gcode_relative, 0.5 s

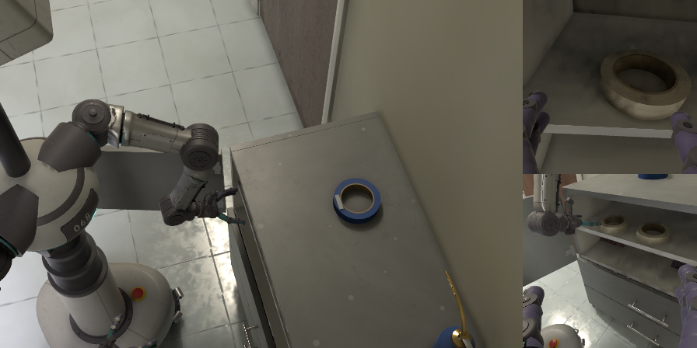R 304 -119 850, 16 93 -32, 99 -17 2, 83, tips 0 -50 96, 8 49 97, -8 49 97. L 301 311 703, 68 65 -35, 69 -72 0, 80, tips 0 46 96, 8 -45 97, -8 -45 97. Camera 775 -437 2358, -24 45 -86, 88 48 0

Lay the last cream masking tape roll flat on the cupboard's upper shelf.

T2 G91 G1 X-41.3 Y-41.3 Z19.3 A-6.1 B6.2 C-2.2 S83.2
